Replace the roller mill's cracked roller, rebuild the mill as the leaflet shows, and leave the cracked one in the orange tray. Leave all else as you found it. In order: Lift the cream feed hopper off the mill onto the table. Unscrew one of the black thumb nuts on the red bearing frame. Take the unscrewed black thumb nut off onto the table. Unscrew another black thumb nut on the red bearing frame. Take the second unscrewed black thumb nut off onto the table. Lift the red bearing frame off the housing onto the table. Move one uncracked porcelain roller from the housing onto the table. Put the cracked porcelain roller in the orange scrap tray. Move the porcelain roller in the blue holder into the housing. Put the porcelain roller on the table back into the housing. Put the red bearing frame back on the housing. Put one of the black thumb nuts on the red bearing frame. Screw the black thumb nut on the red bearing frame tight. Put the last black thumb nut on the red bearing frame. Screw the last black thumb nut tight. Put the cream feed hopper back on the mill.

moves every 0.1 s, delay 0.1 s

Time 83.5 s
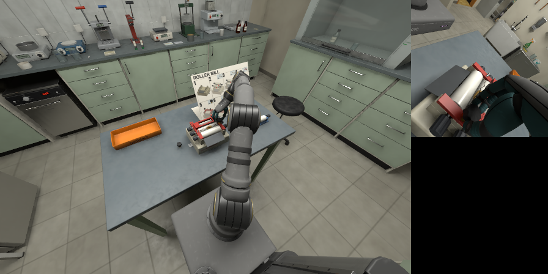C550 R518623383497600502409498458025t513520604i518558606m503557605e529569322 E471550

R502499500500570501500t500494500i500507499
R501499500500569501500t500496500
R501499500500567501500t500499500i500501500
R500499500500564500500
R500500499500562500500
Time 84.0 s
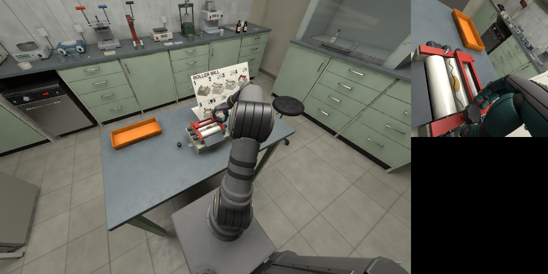C550 R518623386499600503414498551038t513514604i518565605m503564605e526554303 E471550

R500500499500557500500
R500499500501552500500
R500499501501547499500
R499498502501544499500
R499499502501542500500
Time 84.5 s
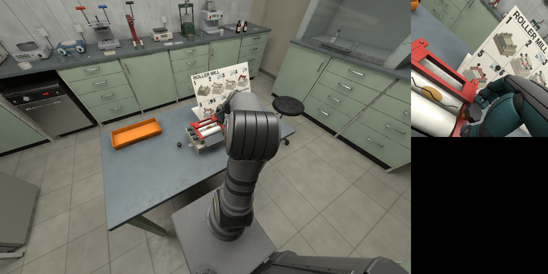C550 R520624386501600502477499597038t513514604i518565605m503565605e521549288 E471550

R499499502501542500500
R500499502501546499500
R500499502501552499500
R501498503501559499500
R502498503501565498500
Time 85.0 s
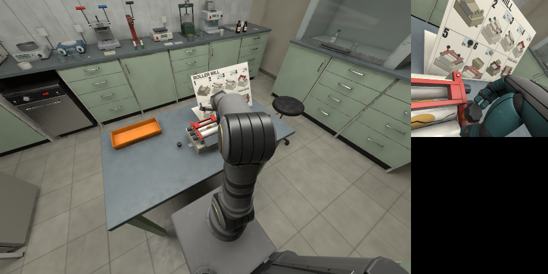C550 R521624387502600500538499592038t513514604i518565605m503565605e518549288 E471550

R502499502501569498500
R501500501500571498500
R500500500500572499500
R499500500499572500500
R498500500499572500500
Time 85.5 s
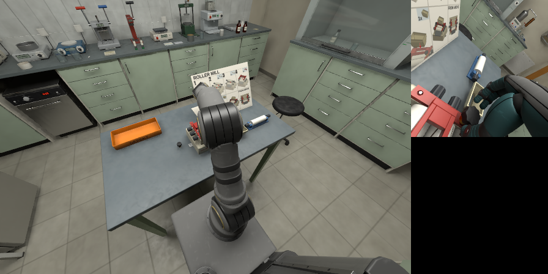C550 R524623386502600499597498522038t513514604i518565605m503565605e507556303 E471550

R498501500499571500500t500501500i500499500m501499500
R498502500499559500500t500507500i500493500m501493500
R498502499499542500500t500511500i500489500m500489500
R499501499499524501500t500504500i500498500m500499500
R499500499499512501500t500499500i500499500m500499500
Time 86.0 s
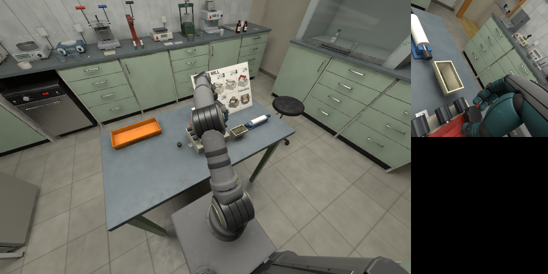C550 R523623384501600498578498438027t513519604i518559605m504559605e503572321 E471550

R500500500t500498500i500499500m500496500
Rt501505499i500495499m500496499
Rt501511498i499492498m500496499
Rt501514496i499490497m500497498
R500500500500493500500t501513497m500496499
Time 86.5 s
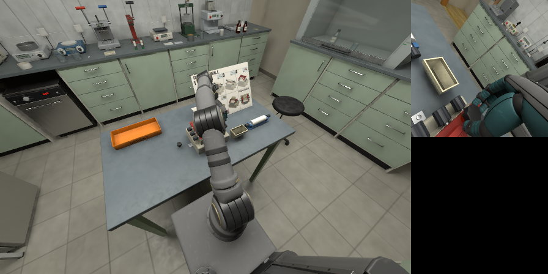C550 R523623383500600497571498430022t513521604i518556605m503555605e504574324 E471550

R500499500500473500500
R500499500500452500500
R500499500500437500500
R500499500500431500500
R500499500500429500500
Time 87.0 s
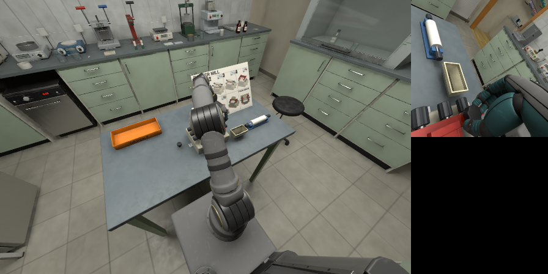C550 R523623384501600497594498465020t513522604i517556605m503555605e503566315 E471550

R500499500500429500500
R500499500500429500500
R499499500501430500500
R499500500501431500500
R499500499501435500500
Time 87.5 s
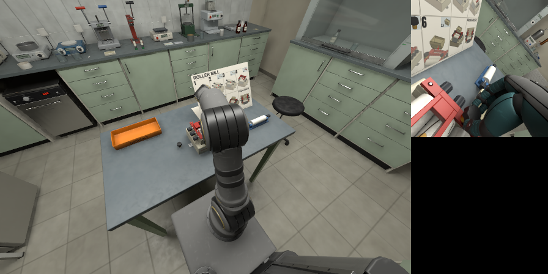C550 R522623387503600499580498560020t513522604i517556605m503554605e512552295 E471550

R500500499501442500500
R500500500501450500500t499511497
R501500500501456500500
R501500501500459500500
R501500501500459501500
